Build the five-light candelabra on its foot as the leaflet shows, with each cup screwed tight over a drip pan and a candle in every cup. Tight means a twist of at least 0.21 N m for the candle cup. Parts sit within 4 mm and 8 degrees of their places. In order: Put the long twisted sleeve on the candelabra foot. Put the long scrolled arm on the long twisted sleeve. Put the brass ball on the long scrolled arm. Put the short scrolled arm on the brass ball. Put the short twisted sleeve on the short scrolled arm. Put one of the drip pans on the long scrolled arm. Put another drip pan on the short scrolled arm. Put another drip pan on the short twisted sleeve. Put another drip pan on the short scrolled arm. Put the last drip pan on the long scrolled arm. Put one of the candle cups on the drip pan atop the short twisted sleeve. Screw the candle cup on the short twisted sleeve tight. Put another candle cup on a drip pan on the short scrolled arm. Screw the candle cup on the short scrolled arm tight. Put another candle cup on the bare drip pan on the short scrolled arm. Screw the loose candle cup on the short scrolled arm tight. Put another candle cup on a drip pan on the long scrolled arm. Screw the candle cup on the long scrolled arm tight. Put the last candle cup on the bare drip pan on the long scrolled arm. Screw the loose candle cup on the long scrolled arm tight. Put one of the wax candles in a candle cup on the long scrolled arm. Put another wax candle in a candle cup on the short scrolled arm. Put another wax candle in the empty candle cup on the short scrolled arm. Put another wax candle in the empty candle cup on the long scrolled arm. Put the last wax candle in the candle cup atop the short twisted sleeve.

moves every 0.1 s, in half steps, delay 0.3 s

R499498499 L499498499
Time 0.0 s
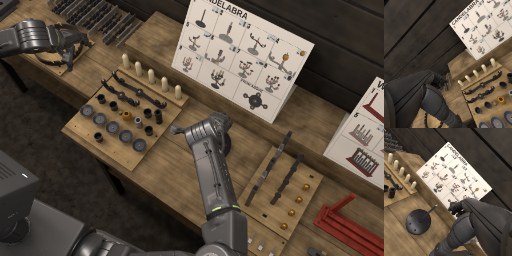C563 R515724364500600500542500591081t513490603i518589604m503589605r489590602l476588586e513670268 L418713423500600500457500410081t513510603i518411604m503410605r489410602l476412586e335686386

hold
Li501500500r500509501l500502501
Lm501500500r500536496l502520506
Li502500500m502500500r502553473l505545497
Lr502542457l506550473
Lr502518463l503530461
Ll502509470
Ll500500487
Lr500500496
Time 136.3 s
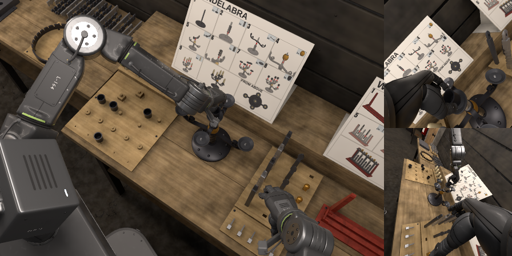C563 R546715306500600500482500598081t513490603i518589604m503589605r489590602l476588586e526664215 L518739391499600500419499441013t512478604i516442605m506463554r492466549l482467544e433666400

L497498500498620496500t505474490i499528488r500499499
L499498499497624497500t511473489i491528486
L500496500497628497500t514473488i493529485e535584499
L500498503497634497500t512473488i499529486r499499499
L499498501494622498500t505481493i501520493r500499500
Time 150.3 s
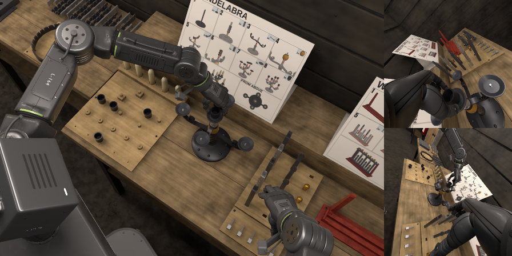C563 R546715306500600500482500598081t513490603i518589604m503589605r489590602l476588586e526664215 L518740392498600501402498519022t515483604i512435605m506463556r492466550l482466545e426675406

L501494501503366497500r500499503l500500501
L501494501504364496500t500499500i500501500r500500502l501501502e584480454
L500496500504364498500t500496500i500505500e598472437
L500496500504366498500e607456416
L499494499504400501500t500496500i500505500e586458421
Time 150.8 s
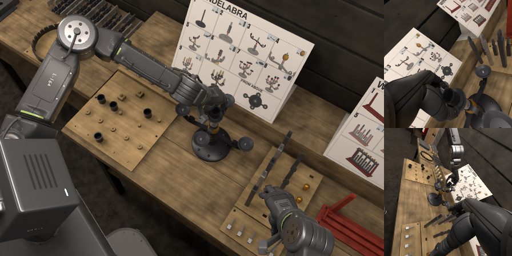C563 R546715306500600500482500598081t513490603i518589604m503589605r489590602l476588586e526665215 L518740391500600498434499425022t513484604i513436605m506464562r492466555l482467549e434670401

L499494499504448501500t500497500i500505500
L497496500503518500500t500501500i500502500e498478490
L494498500500578500500t500491498i501510497m500500499r500500499l500500499e450500538
L494498500500616500500t501479494i503521493m500500498r500500498l500500498e416522567
L494498500500632500500t503469488i505530486m500500497r500500497
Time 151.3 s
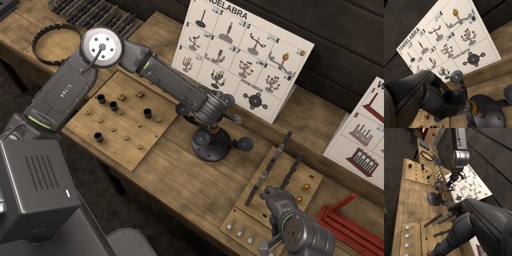C563 R547715306499600500482499598081t513490603i518589604m503589605r489590602l476588586e526664215 L519740391500600500470500404016t513481604i512441606m506464562r492466555l482468550e447663389

L494498500501638499500t502472489m500500497l501500498e410546565
L494498500499638499500t502471488i505531486m500500497r500500498l501500498
L496498499499632499500m500500497r500500498
L497498500498624496500t502473489i504531487r500500498l500500498
L497498500498620496500t503474490i504529488m500500497r500500498l500500498
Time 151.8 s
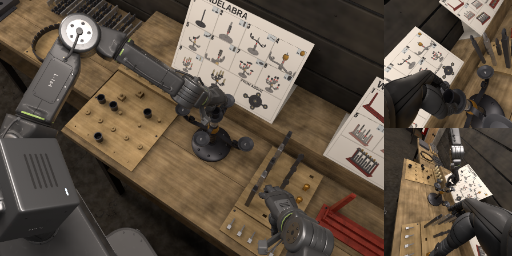C563 R547715306500600500482499598081t513490603i518589604m503589605r489590602l476588586e526665214 L519740391498600500407498463012t513477604i514442605m506464558r492466552l483467547e429669403

L497498503497622497500t503476491i504527489r500500498
L497498503497628497500t502479493i504524491m500500498r500500498l500499498e540586498
L497498500496634499500t500481494i504523492m500499498
L496498499494620498500t499488497i502514497m500499499l500500499
L496498499494576498500t499498500i500503500m500500501r500500501l500501501
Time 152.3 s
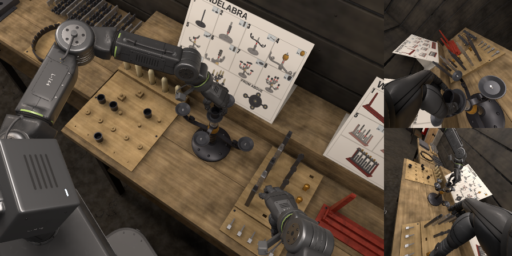C563 R547715306500600500482499598081t513490603i518589604m503589605r489590602l476588586e526665214 L519740391498600502415498553012t515478604i512442605m506464554r492467549l482467544e428684407

L496498499497514497500t499500500i500499500e511502494
L494498500500446500500t500501500
L494498500501400501500t500501499i500499499
L494498500500378500500t500502500i500498500e435436519
L496498499500372497500t499506500i500496500m500501502r500500502l500500501
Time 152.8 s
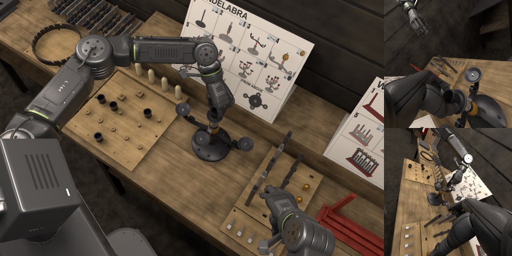C563 R547715306499600500482500598081t513490603i518589604m503589605r489590602l476588586e526664215 L519740392500600500442499582016t514479604i512439605m506463554r492467550l482468545e434689404

L497496497498378496500i501496500m500500505
L497496495498386496500i501498500m500500505l500499503e503434484
L497498495500384497500t499501500i501501500m500500505r500500502l500500503e516472488
L500498497500376497500i500502500
L501496501503366497500r500500502
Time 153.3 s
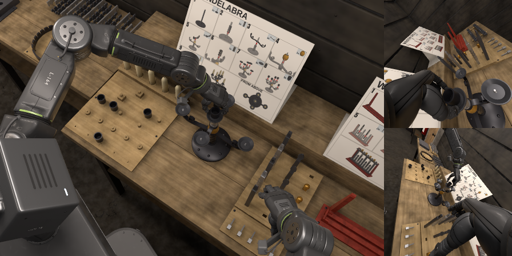C563 R546715306499600500482500598081t513490603i518589604m503589605r489590602l476588586e526665215 L518740392498600500400498504023t514485604i513435605m506464559r492467551l482467546e426672405

L501494501504362496500m500499501r499500503l500500502e581484457
L500496500504362498500t500495500i500505500e597476439
L500496497506364500500e607458416
L499496499506396500500i500505500e589460421
L499494499506440500500t500497500i500503500
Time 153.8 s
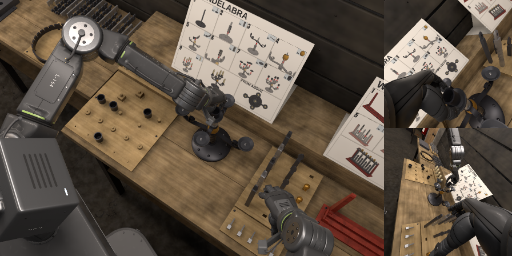C563 R547715306500600500482500598081t513490603i518589604m503589605r489590602l476588586e526665215 L518740391500600498441498419021t513484604i513438605m506463562r492467555l482468550e438669399

L497496500503476500500t500493499i501508498r500499499
Lt502481495i503520494m500500498r500500498l501499498
Lt503471489i505529488m500500497r500500497
Ll501500498
Lm500500497r500500498l500500498
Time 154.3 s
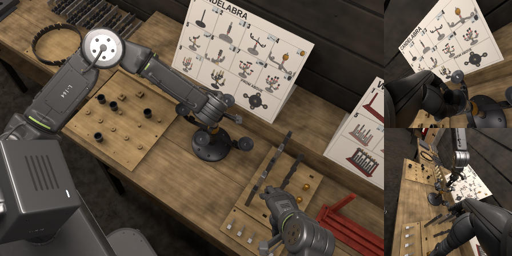C563 R547715306500600500482500598081t513490603i518589604m503589605r489590602l476588586e526664215 L519740391500600500484500401014t513480604i513443605m506463561r491466554l482467549e448664389

Lt502478493i504521493r500500498
L497496500t501487497i502513497m500500497r500500498l500500498
Lt501494499i501506499r500500498l501499498
Lt501496499i500505499m500500497r500500498
Li501504499m500500499r500499499l500499499
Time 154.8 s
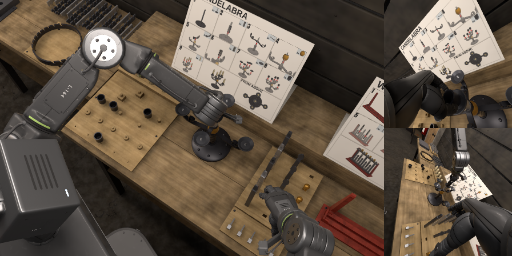C563 R547715306500600500482499598081t513490603i518589604m503589605r489590602l476588586e526665215 L519740391500600501484501401014t513479604i513443605m506463557r491467551l482467546e449664389

hold
Lm500500501l500500501
Lt501491498i501509498
L497498500500502500500t501485496i502514496r500499500l501500500e501494496
L497498500500512500500t502479494i503520493m500500499r500499499l500500499e497490497
L497498500500536500500t502476492i503523491m500500498r500499498l500500498
L497496500500560500500t503473490i504525490
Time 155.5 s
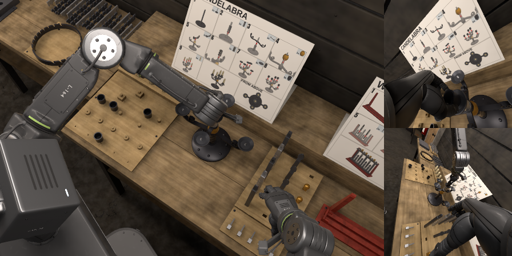C563 R547715306500600500482500598081t513490603i518589604m503589605r489590602l476588586e526665215 L519740391500600501483501401015t513480604i513443605m506463556r492466550l482466545e449664388

L497498500500574500500t503470488i505528488m500499498l500499499e447510544
L497498500499580499500t503469488i506530487r500499499l500499499e438526555
L497498500499580499500t503469487
L497498500499580499500t502474491i504526490
L496498499500580500500t502476492i504523492
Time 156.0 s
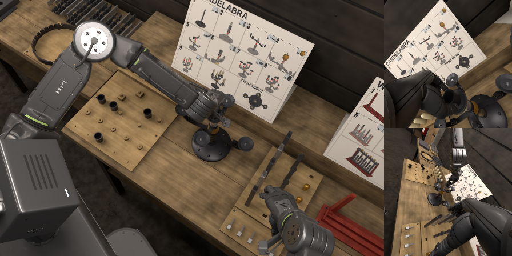C563 R547715306499600500482499598081t513490603i518589604m503589605r489590602l476588586e526665215 L519740391500600500440500420014t513479604i512443605m506462553r492464547l481465543e440664395

L496498499499582499500i503524491e448530534
L496498499499582499500t503483495i500518494
L497498500499582499500t503481494i502521493
L496498499500580500500t503478493i502523491
L496498499500580500500t502476492i504526490
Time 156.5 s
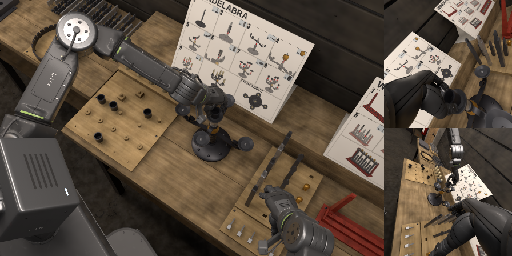C563 R547715306499600500482500598081t513490603i518589604m503589605r489590602l476588586e526664215 L519740391500600500407500464014t513478604i514442606m506462553r492464547l481465543e428669403

L496498499499580499500t502474490i505528488
L497498497499582499500i505528489
L496498499497582500500t501475490i505527489
L496498499497582500500t501476491
L496498496497582500500
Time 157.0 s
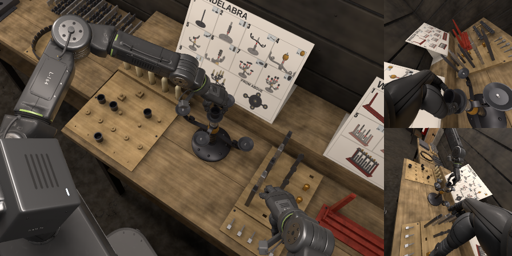C563 R547715306500600500482500598081t513490603i518589604m503589605r489590602l476588586e526664214 L519740392500600501405500530013t514478604i513442605m506462553r492464547l481465543e425678407

L496498496497582500500
L494498498500582500500e561528477
L494498498500574500500
L494498498500550500500
hold
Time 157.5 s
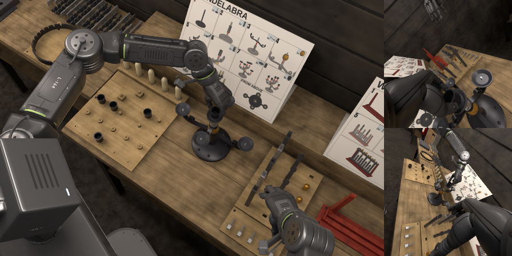C563 R547715306500600500482500598081t513490603i518589604m503589605r489590602l476588586e526664214 L519740392500600500435500576013t514477604i512442605m506462553r492464547l481465543e432689405

L493498499500508500500
Lt500476491
hold
L496498499500500500500
hold
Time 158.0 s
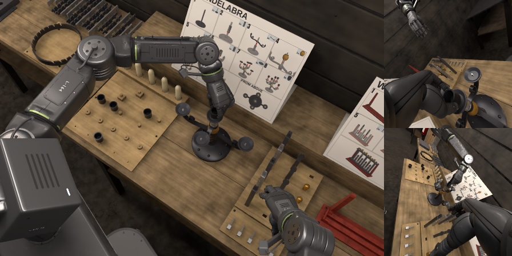C563 R547715306499600500482500598081t513490603i518589604m503589605r489590602l476588586e526664214 L519740392500600499453501588013t514478604i512442605m506462553r492464547l481465543e437690403

hold
hold
L496498499500500500500
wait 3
L496498499501496501500t500480493i504523492
L493498499501486501500t500491498i502510498
L493498499501452501500t500501500i500499500
L494498500501414501500i500499500e438470525
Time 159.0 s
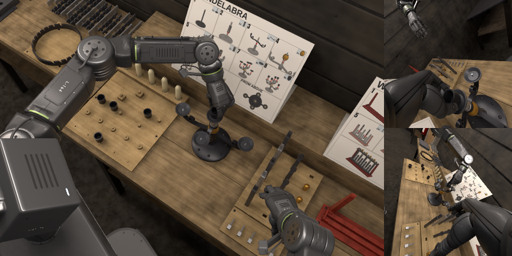C563 R547715306499600500482500598081t513490603i518589604m503589605r489590602l476588586e526664214 L519740392500600499453501588013t513478604i512442605m506462553r492464547l481465543e437691403

L494498500500388500500t501501500i500499500
L496498499500380497500t501502500i500499500
L497498497498380496500t501505500i500497500
L497498497498384496500t500505500i500496499m500501504r500500503l500500502
L497496495500384497500m500500505r500502505l501502504e516440482
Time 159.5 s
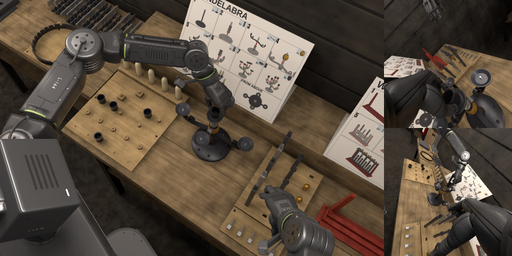C563 R546715306500600500482499598081t513490603i518589604m503589605r489590602l476588586e526665214 L519740392498600501415498553017t513480604i512439606m506462553r492464547l481465543e426683407

L498496496500380497500i501500500m500500505r500501503l501502505
L501496499503376497500m499500505r500502503l500501503
L501496501504374496500t500499500i500501500m499501505r500501504l500501503e569482465
L500496500503374497500t500497500i500502500
L499496499504376498500t500490499i500508499m500501500r500500501l501500501e590476441
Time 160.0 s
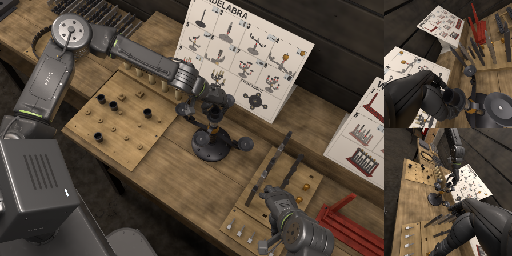C563 R547715306500600500482500598081t513490603i518589604m503589605r489590602l476588586e526664215 L518740391498600499409498458023t513485604i513436605m506463559r492466552l482467548e429671404

L499496499503408500500t500499500i500501500m500500501r500500501l500500501
L499496499504450501500t500502500i500499500e546482463
Lt501503500m500500501
hold
Lt500501500
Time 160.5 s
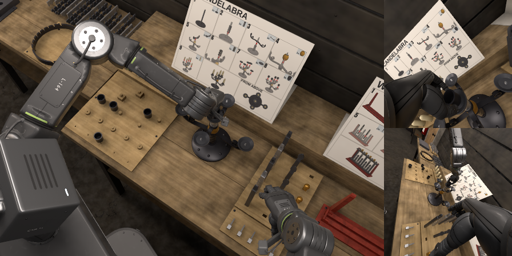C563 R547715306500600500482500598081t513490603i518589604m503589605r489590602l476588586e526664215 L519740391500600499461500408018t512481604i513439605m505464562r492466555l482467550e443667394

Lt500499500i500501500
L497498497
Lt501490499i501509499m500500498r500500499l501500499e502492494
Lt500497500i500503500m500499500r499500500l501500500
Lt499500500
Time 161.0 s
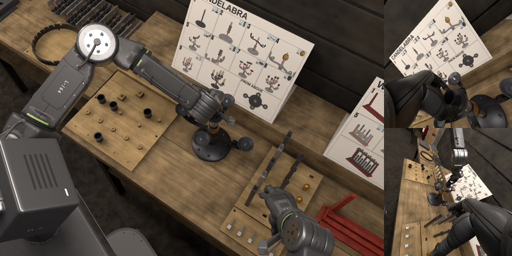C563 R547715306500600500482500598081t513490603i518589604m503589605r489590602l476588586e526664215 L519740391500600500465500406020t513483604i513438605m505464563r492466555l482467550e444667393

L497498500500502500500t500491498i501510498m501500500l500500499
Lt502478493i503522493m500500497r500500498l500500498
L494500500500504500500t503470488i504530487
L496498499499506499500m500500497r501500497l501500498
L496498499499510499500t503470488i503529487m500500497l501499498
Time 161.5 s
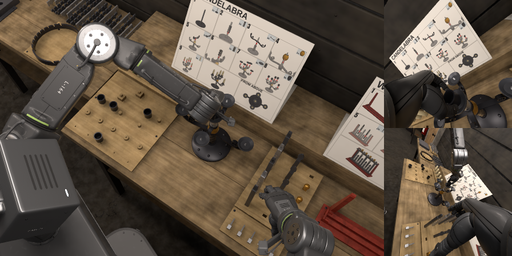C563 R547715306500600500482499598081t513490603i518589604m503589605r489590602l476588586e526664215 L519740391500600500465500406014t513479604i513442605m506463562r491466555l482467549e444665393

L497498500500516500500r500500498
L497498500500524500500m500500497r500500498l500500498
L497498500500530500500
L496498499500534500500m500500498r500500498l500500498e477498514
L494500500500536500500m500500498r500500498
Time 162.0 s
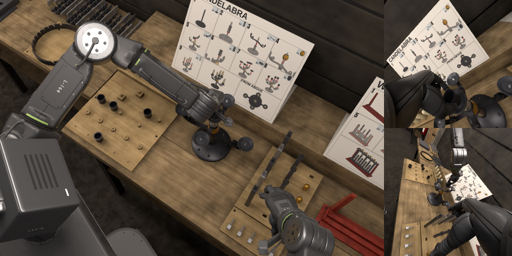C563 R547715306500600500482500598081t513490603i518589604m503589605r489590602l476588586e526664215 L519740391500600500458500409013t513478604i514443605m505463557r492467552l483466546e442665394

L494498500499538499500
L494498500499538499500
L496498499499536499500m500499499r500499499l500499499
L496498499500536500500
L496498499500530500500
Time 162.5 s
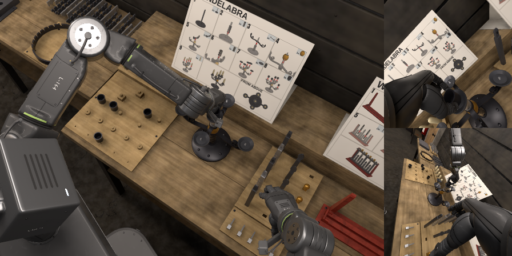C563 R547715306499600500482499598081t513490603i518589604m503589605r489590602l476588586e526664215 L518740391500600500434500425013t515478604i514442605m505463554r492467549l482467544e437666398

L496498499500522500500e482514514
L496498499499516499500t500471488i504530487r499499499l500499499
L496498499499514499500
L496498499500512500500
L494498500500512500500
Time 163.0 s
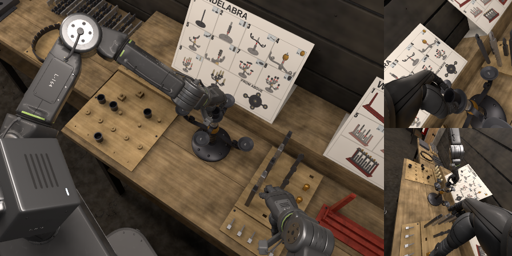C563 R547715306499600500482500598081t513490603i518589604m503589605r489590602l476588586e526665214 L518740391500600500420500440013t516477604i514442605m505462553r492466548l482466543e432668401

L494498500500518500500t498472488r500499500
L494498500500526500500
L494498500500526500500
L494498500499522499500
L494498500499516499500t496473488i506531486
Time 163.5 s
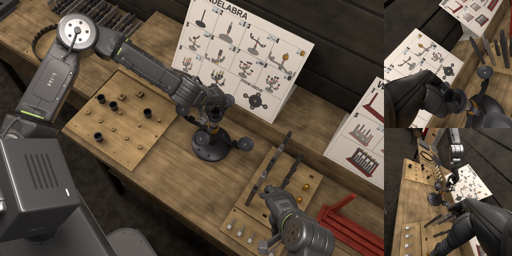C563 R547715306499600500482499598081t513490603i518589604m503589605r489590602l476588586e526665214 L518740391500600500413500451012t517477604i512442605m505462553r491464547l482465543e430669402

L494498500500514500500
L494498500500512500500
L494498500500512500500
L494498500500512500500t495473489
L494498500500512500500
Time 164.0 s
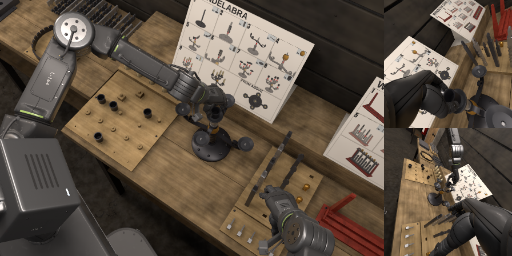C563 R547715306499600500482500598081t513490603i518589604m503589605r489590602l476588586e526665214 L518740391500600500407500463012t517476604i512442605m505462553r491464547l482465542e428669403

L494498500500512500500
L494498500500512500500
L494500500500512500500
L494500500499512499500t495473489
L493498502499512499500
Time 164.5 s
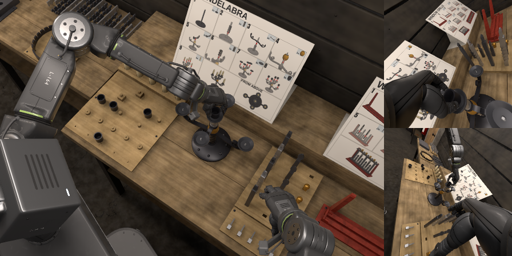C563 R547715306499600500482499598081t513490603i518589604m503589605r489590602l476588586e526665214 L518740391500600501404500471012t516477604i512442605m505462553r491464547l482465542e427670404

L493498502500512500500
L493500502500512500500
L493500502499512501500t495473488
L493500502499512501500
L495500503500512500500
